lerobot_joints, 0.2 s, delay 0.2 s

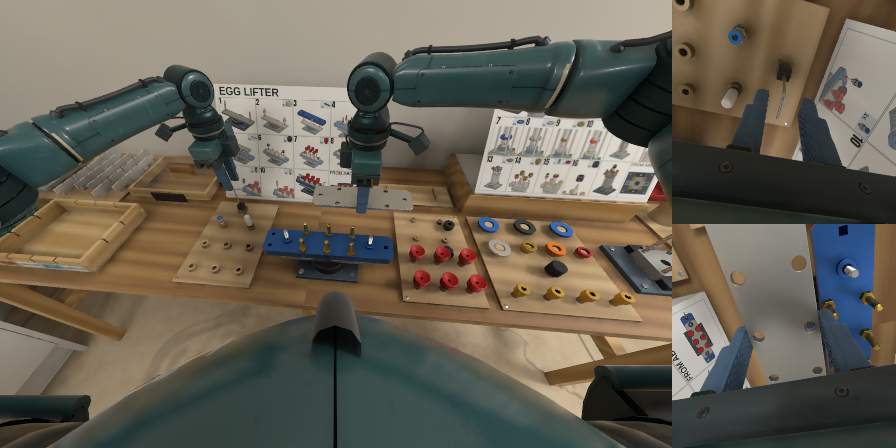R joints 106 22 -102 93 104 -83 -15, 460 -55 142, 0 -1 -100, -100 9 -1, 60. L joints 87 40 -83 75 86 -94 -60, 557 261 107, 0 0 -100, 100 -8 0, 29. Torso joints 318. Base. Head 0 49. Camera 108 0 455, 66 0 -75, 0 -100 0
{"right_j1.pos": 106.0, "right_j2.pos": 21.6, "right_j3.pos": -102.5, "right_j4.pos": 93.4, "right_j5.pos": 104.1, "right_j6.pos": -83.3, "right_j7.pos": -15.4, "right_grip.pos": 54, "left_j1.pos": 86.7, "left_j2.pos": 40.4, "left_j3.pos": -82.7, "left_j4.pos": 75.3, "left_j5.pos": 86.2, "left_j6.pos": -94.2, "left_j7.pos": -59.7, "left_grip.pos": 26, "t1.pos": 318.2, "forward.pos": 0.0, "left.pos": 0.0, "turn_left.pos": 0.0, "pan.pos": -0.1, "tilt.pos": 48.7}

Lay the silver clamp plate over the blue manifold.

{"right_j1.pos": 106.6, "right_j2.pos": 13.2, "right_j3.pos": -101.2, "right_j4.pos": 99.4, "right_j5.pos": 104.9, "right_j6.pos": -80.8, "right_j7.pos": -1.4, "right_grip.pos": 46, "left_j1.pos": 86.7, "left_j2.pos": 40.3, "left_j3.pos": -82.7, "left_j4.pos": 75.4, "left_j5.pos": 86.1, "left_j6.pos": -94.2, "left_j7.pos": -59.5, "left_grip.pos": 26, "t1.pos": 317.9, "forward.pos": 0.0, "left.pos": 0.0, "turn_left.pos": 0.0, "pan.pos": -0.1, "tilt.pos": 48.7}
